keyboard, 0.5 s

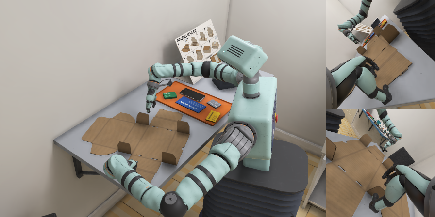R -57 1011 1380, -3 99 -10, -35 -10 -93, 30, tips 13 10 91, 13 69 91, 5 37 63. L -127 1072 988, 3 99 10, -30 10 -95, 30, tips 13 -10 91, 13 -68 91, 5 -36 62. Base. Camera 1098, 0 59 81, 100 0 0

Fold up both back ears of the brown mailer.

R> a21 f63 s21
